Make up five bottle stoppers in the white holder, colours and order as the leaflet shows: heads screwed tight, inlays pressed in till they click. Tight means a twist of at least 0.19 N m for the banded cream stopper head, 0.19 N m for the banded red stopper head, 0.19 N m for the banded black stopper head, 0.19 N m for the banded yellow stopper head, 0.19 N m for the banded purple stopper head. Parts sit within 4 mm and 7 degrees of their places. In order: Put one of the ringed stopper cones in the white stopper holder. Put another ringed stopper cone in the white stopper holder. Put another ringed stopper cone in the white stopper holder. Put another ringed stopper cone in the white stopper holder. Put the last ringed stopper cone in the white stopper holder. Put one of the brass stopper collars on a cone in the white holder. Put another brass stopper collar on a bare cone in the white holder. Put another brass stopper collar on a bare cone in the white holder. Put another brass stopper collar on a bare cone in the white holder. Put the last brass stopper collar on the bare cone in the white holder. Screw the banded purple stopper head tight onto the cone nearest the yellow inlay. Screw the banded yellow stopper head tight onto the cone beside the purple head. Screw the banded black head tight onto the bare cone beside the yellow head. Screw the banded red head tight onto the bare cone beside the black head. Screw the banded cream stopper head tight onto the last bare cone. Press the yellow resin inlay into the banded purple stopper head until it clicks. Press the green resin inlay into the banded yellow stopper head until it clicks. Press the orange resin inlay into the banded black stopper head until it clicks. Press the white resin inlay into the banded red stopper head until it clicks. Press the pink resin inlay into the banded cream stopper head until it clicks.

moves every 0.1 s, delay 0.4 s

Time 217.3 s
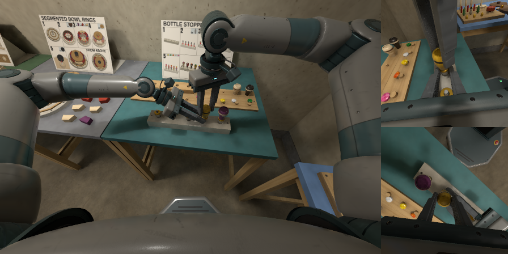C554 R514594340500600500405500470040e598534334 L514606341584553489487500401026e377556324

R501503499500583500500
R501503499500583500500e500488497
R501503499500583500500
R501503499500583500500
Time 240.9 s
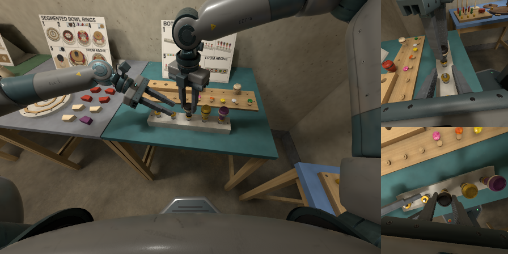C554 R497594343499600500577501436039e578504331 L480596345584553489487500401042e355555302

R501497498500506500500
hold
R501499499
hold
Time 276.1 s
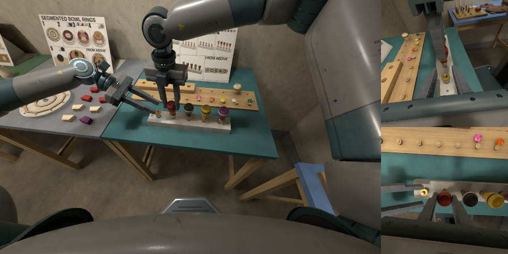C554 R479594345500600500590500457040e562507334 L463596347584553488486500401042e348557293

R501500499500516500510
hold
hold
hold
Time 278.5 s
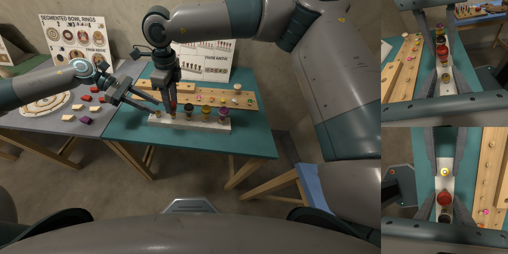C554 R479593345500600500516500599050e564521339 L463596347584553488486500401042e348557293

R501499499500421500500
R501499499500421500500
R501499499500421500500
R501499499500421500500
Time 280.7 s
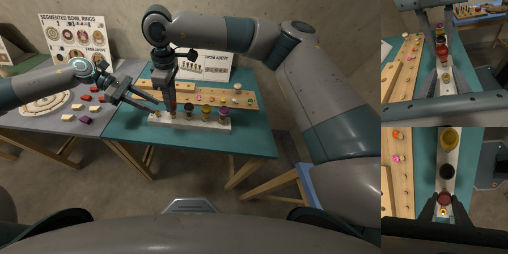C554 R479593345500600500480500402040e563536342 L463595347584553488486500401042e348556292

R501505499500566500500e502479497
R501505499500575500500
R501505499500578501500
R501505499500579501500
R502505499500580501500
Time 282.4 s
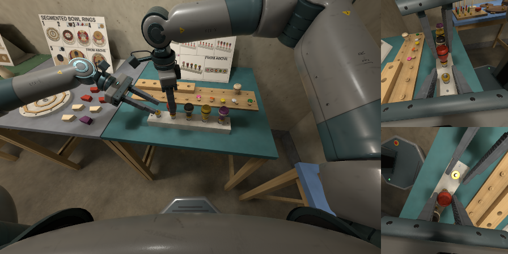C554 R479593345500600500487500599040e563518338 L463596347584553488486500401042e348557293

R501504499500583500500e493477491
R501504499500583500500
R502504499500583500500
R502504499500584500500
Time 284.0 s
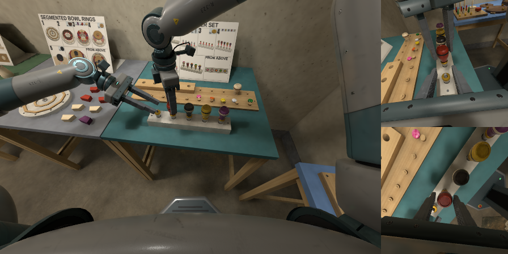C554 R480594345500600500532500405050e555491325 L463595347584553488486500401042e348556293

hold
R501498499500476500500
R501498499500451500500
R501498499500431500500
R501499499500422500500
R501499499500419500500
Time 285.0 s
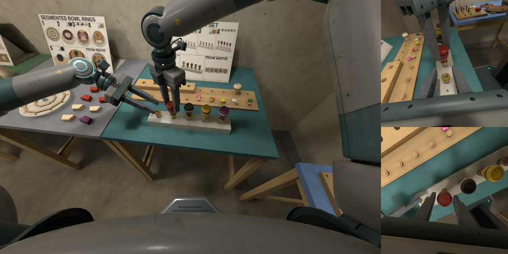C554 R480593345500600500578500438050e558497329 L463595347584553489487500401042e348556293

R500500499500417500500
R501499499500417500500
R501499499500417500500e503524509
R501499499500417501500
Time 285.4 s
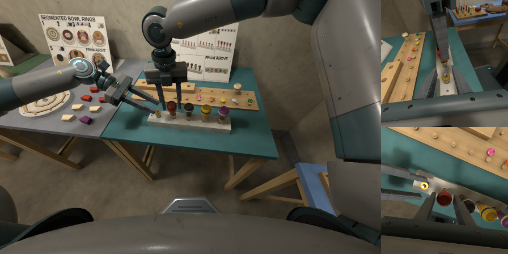C554 R479593345500600499595500531050e562508334 L463595347584553489487500401042e348556293

R501499499500417501500
R501500499500417500500
R501500499500417500500e499521506
R501500499500417500500
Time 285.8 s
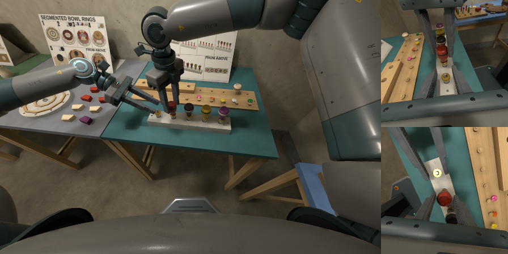C554 R479593345501600500537500593050e563515337 L463596347584553488487500401042e348556292

R501499499500417500500
R501499499500417500500e500517504
R501499499500418500500
R501499499500419500500
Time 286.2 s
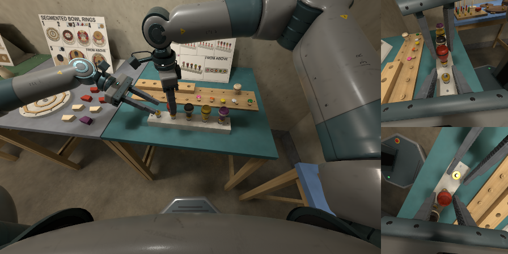C554 R480594345500600500462500593050e564521339 L463596347584553488487500401042e348557292

R501499499500420500500
R501500499500420500500
R501499499500420500500e498514503
R501500499500421500500
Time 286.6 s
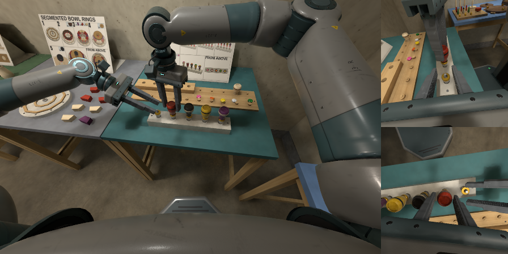C554 R479593345500600500405500530050e564525340 L463596347584553488487500401042e348556293

R501499499500422500500
R501499499500435500500
R501499499501454500460
R501499499501474500460
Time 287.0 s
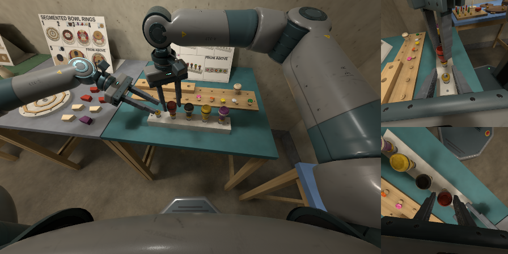C554 R480594345500600500420500440050e564531341 L463596347584553488486500401042e348556292

R501499499500488500460
R501499499500495500490
R501499499500499500490
R501499499500500500490
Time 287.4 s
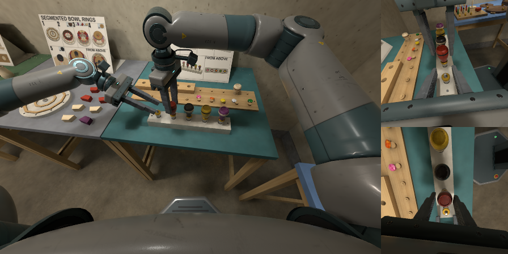C554 R480594345500600500473500404039e564534342 L463596347584553488487500401042e348557292

hold
hold
hold
hold
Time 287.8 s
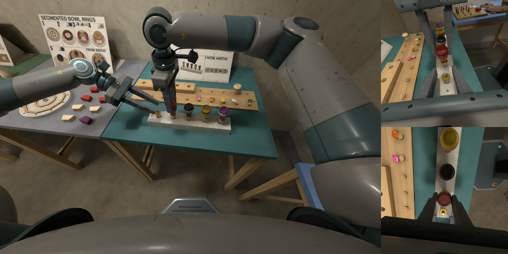C554 R480594345500600500480500402039e564534342 L463596347584553488486500401042e348557293

R501502499500523500500e501496499
R501504499500546500500
R501505499500566500500
R501505499500575500500
R501505499500578500500
R501505499500579500500
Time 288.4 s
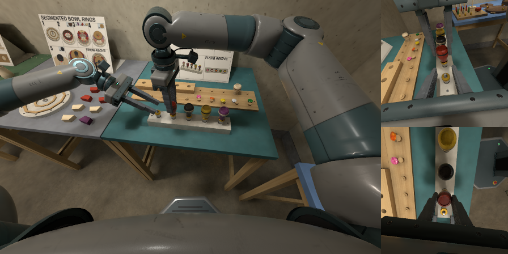C554 R479593345500600500464500407039e564533342 L463596347584553488486500401042e348556293

R501505499500580500500
R501505499500580500500e500489498
R501505499500580500500e499488498
R501505499500581500500e499486497
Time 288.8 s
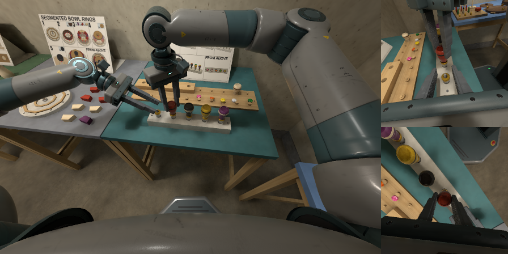C554 R479593345500600500413500451039e564530341 L463595347584553489486500401042e348556293

R501505499500583500500
R501505499500584500500
R502505499500584500500
R502505499500583500500
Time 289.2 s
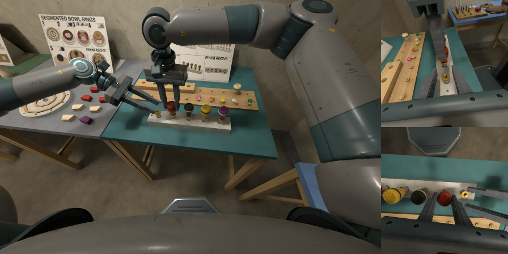C554 R479594345500600500409500542039e564525340 L463596347584553488486500401042e348557293

R502504499500583500500e498485496
R501504499500584500500e496482495
R501504499500584500500e495480494
R501504499500584499500e495479493
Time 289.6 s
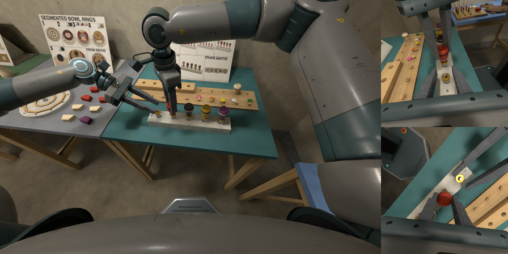C554 R479594345500600500474500597039e564520339 L463595347584553488486500401042e348557293

R501504499500584500500
R502504499500584500500
R502504499500584500500
R502504499500583500500
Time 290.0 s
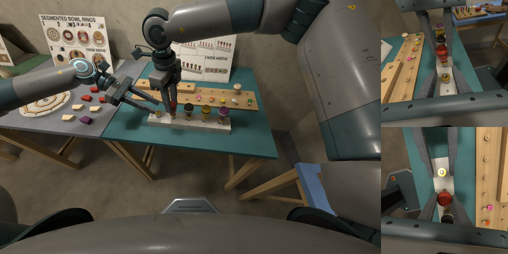C554 R479594345500600500548500588039e563516338 L463596347584553488486500401042e348557293

R501504499500583499500
R501504499500583499500e487475488
R501504499500584499500e486473487
R502504499500584500500e485473486
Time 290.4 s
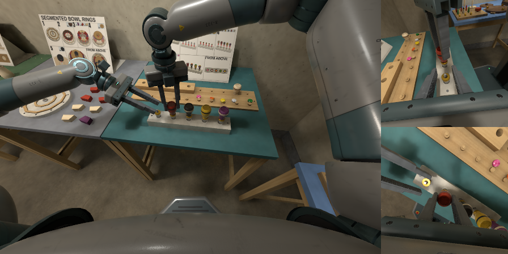C554 R479594345499600500598501519039e562509335 L463596347584553488486500401042e348557293

R502503499500571500500e487477487
R502501499500550500515
R502500499500529500511
hold
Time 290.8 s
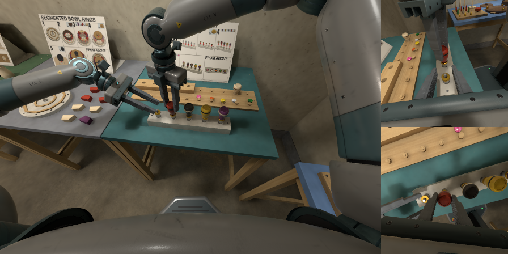C554 R479594345500600500578500437039e560501332 L463596347584553488486500401042e348557293

R501497499
hold
hold
hold
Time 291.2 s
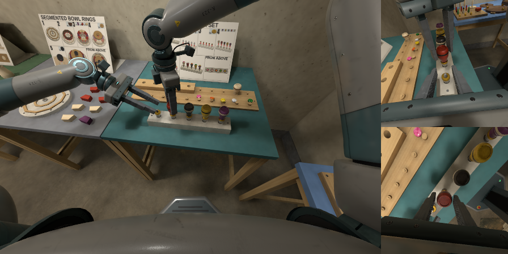C554 R480594345499600500533500406050e557494327 L463595347584553488486500401042e348556293

R501499500500496500500
R501499499500476500500
R501499499500452500500
R501499499500433500500
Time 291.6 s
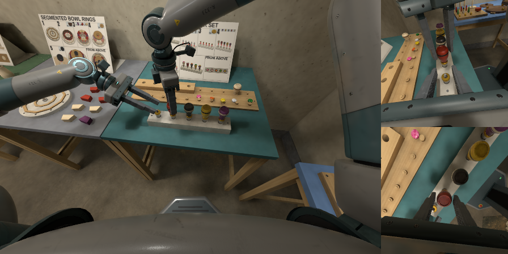C554 R479594345499600500532500405050e557493327 L463595347584553488486500401042e348556293

R501499499500423500500
R501499499500419500500
R501499499500418500500
R501499499500417500500
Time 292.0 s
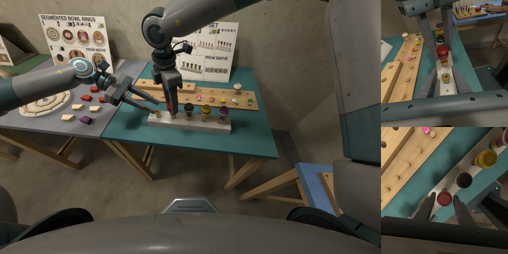C554 R479594345500600500564500423050e559498330 L463595347584553489487500401042e348556293

R501499499500417500500e505526511
R501500499500417501500
R501499500500417501500
R501500499500417501500
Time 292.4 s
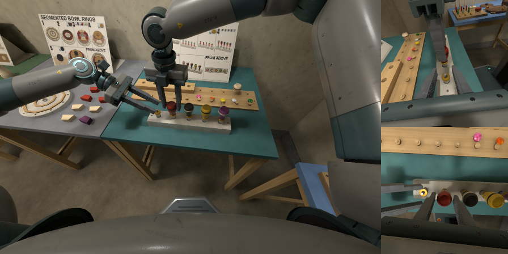C554 R479594345500600500600500499050e562507334 L463595347584553488487500401042e348556293

R501500499500417500500e502523508
R501500499500417500500
R501499499500417500500
R501499499500418500500
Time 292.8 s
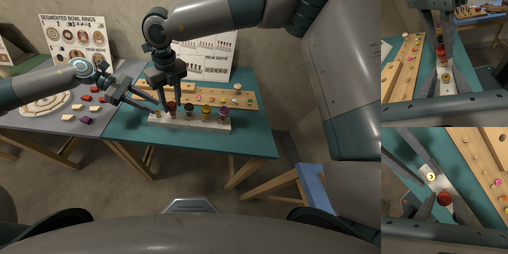C554 R480594345500600500573500569050e563512336 L463595347584553489486500401042e348556293

R501499499500418500500e500518505
R501499499500417500500
R501499499500417500500
R500499499500418500500
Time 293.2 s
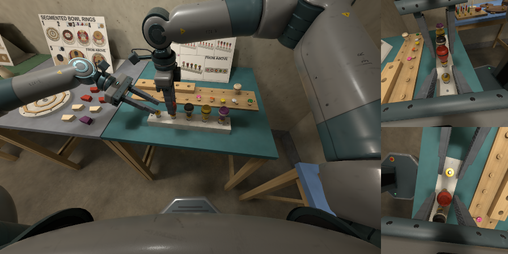C554 R480594345500600500494500600050e564519338 L463596347584553488486500401042e348557293

R501500499500419500500
R501499499500420500500
R501500499500421500500e499514503
R501499499500421500500
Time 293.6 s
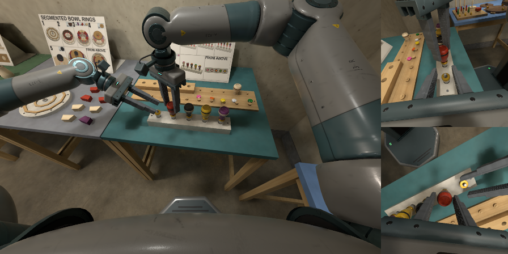C554 R480594345500600500414500550050e564526340 L463596347584553488487500401042e348557293

R501499499500421500500
R501499499500421500500
R501499499500421500500
R501500499500433500500
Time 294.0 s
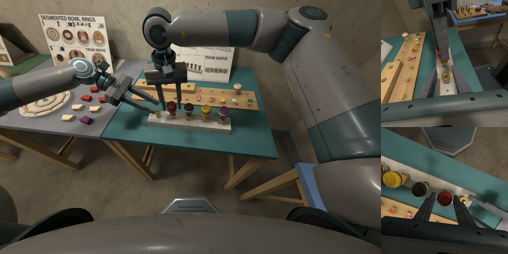C554 R479594345500600500402500479050e564530341 L463596347584553488486500401042e348557292

R501499499500453500460
R501499499500473500460
R501499499501487500460
R500499499501495500490
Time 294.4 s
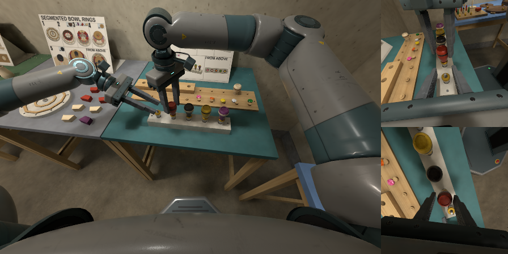C554 R480594345500600500457500410050e564535342 L463596347584553488486500401042e348557292

R500499499501498500490
R501499499500500500490
R501499499
hold
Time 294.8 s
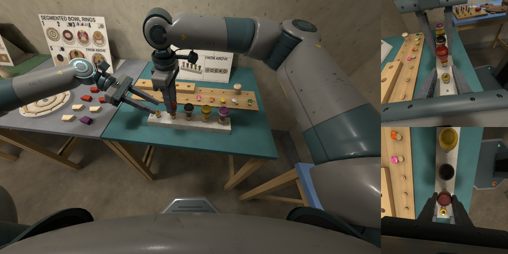C554 R480594345500600500479500402040e564536342 L463596347584553488486500401042e348557292

hold
hold
hold
R501502499500523500500e501496499
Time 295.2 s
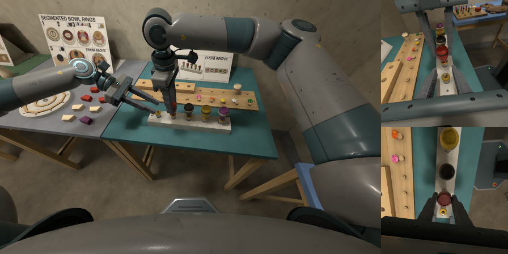C554 R479594345500600500480500402040e564535342 L463596347584553488486500401042e348557292

R501504499500546500500
R501505499500566500500
R501505499500574500500
R501505499500578500500
R501505499500579500500
R501505500500580500500
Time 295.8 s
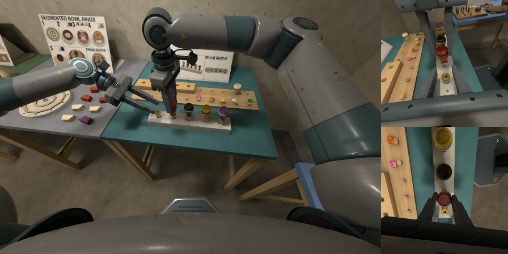C554 R479594345500600500464500407040e564534342 L463595347584553488486500401042e348556293

R501505500500580500500e501489498
R501505499500581500500
R502505499500582500500
R502505499500582500500
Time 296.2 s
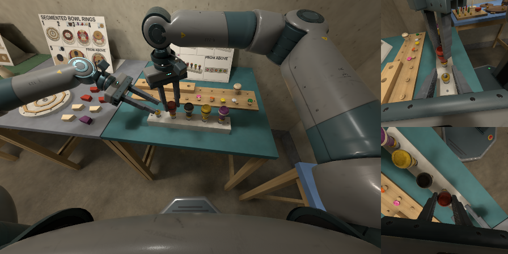C554 R479594345500600500408500460040e564531341 L463595347584553489486500401042e348556293

R502505499500583500500
R502505499500583500500
R502505499500584500500e498484496
R501505499500584499500
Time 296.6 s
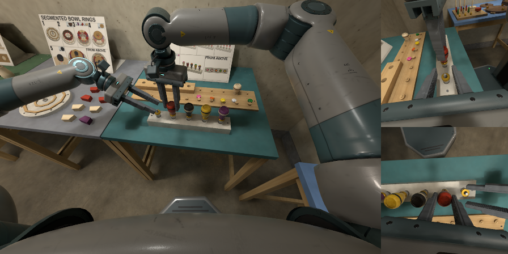C554 R479594345500600500409500542040e564527341 L463595347584553488486500401042e348557293

R501505499500584499500
R502505499500584499500
R502504499500584500500
R502504499500584500500
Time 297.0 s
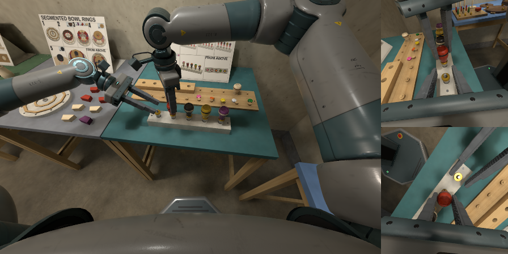C554 R479594345500600500484500599040e564521339 L463595347584553488486500401042e348557293

R502504499500584500500e494480493
R501504499500584499500
R501504499500583499500
R501504499500583499500
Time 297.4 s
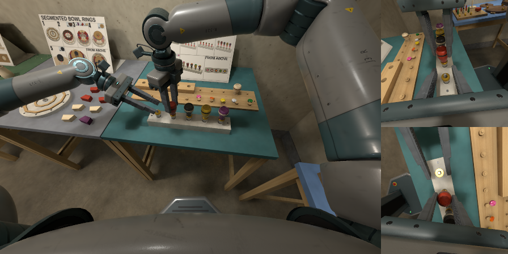C554 R479594345500600500558500582040e564516338 L463596347584553488486500401042e348557293

R502504499500584500500
R502504499500584500500
R502504499500584500500e487474488
R502503499500571499500
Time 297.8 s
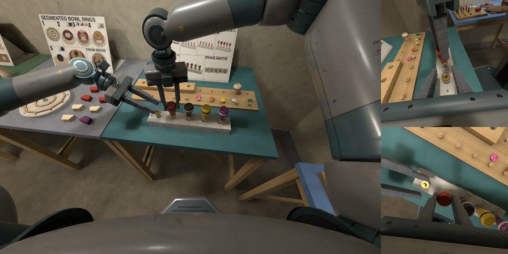C554 R479594345500600500600500508040e562509335 L463595347584553488486500401042e348557293

R501501499500550499514
R502500499500529499510
R501498499500514500500
hold
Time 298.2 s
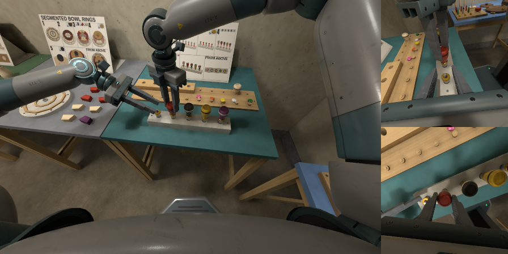C554 R479594345499600500562501422040e559500331 L463596347584553488486500401042e348557293

hold
hold
hold
hold
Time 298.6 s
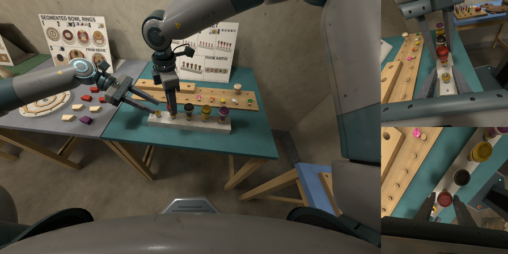C554 R479595345500600500532500405050e558497329 L463596347584553488486500401042e348557293

hold
R501499499500476500500
R501499499500452500500
R501499499500432500500
R502499500500424500500
R501499499500421500500
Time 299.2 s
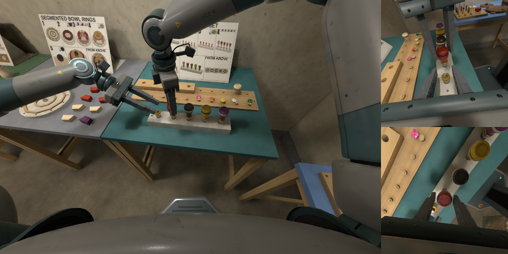C554 R479595345500600500532500405050e558497329 L463596347584553488486500401042e348557293

R501499499500420501500
R501499499500419501500
R501499499500419501500e505524509
R501499499500419500500
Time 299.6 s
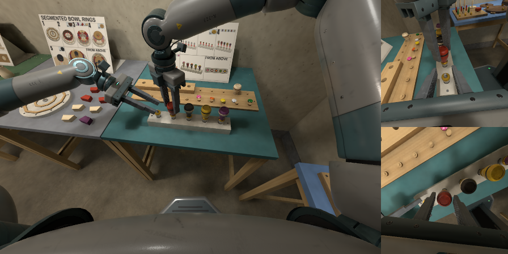C554 R479594345500600500584500446050e561505333 L463596347584553488487500401042e348557293

R501499499500419500500
R501500499500420500500
R501499500500420500500
R501500499500419500500
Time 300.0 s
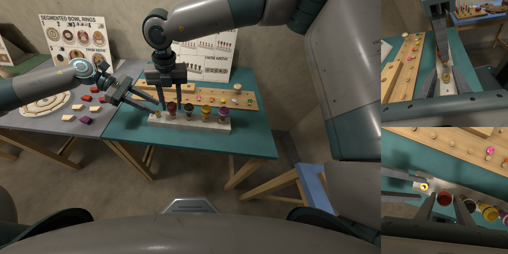C554 R480594345500600500596500527050e563512336 L463596347584553488487500401042e348557293

R501499499500419500500e501520506
R501499499500419500500
R501499499500419500500
R501500499500419500500
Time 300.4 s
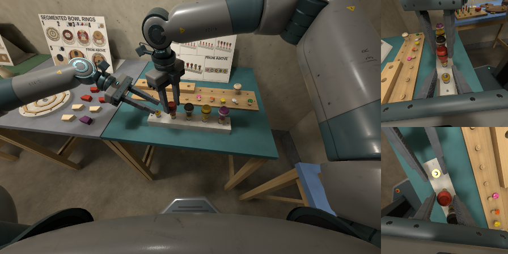C554 R480594345500600500552500585050e564517338 L463595347584553488486500401042e348556293

R501500499500419500500e500517504 L502500499
R501500499500419500500 L508503498
R501499499500419500500 L515507497
R501499499500419500500 L523512496
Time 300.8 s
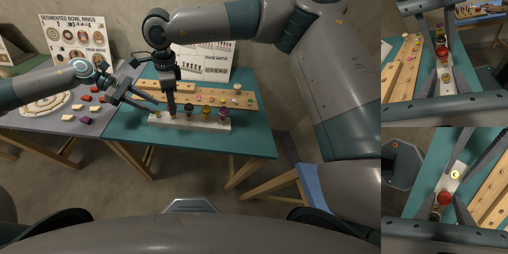C554 R480594345501600500460500592050e564525340 L463596347584553489486500401042e348557293

R501499499500419500500 L528516496
R501500499500419500500e498513502 L531518495e513505517
R501499499500419500500 L532519495e513505518
R500499499500419500500 L529518495e513506517
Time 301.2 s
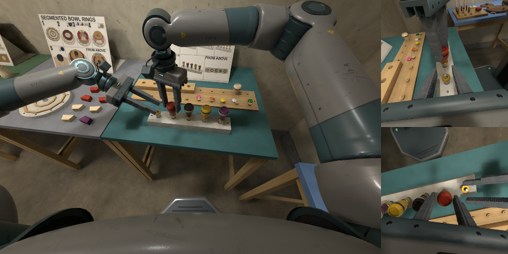C554 R480594345500600500408500540050e564528341 L465597347584553489487500401042e349557293

R501499499500423500500 L525515496501499501500
R501499499500440500500 L518511497
R501499499500460500460 L511505498500499500460
R501499499500479500460 L505501499500500500460
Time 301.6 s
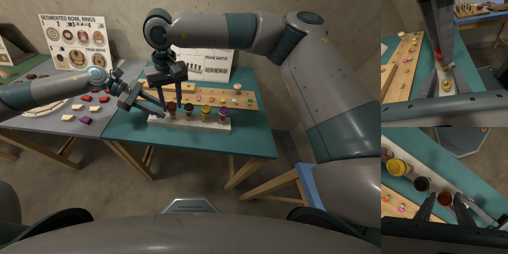C554 R480594345500600500410500457050e564532341 L473602345584553488486500401042e352559298

R501499499501490500460 L502500499500500500474
R500499499500496500490
R501499499500499500490
R501499499500500500490
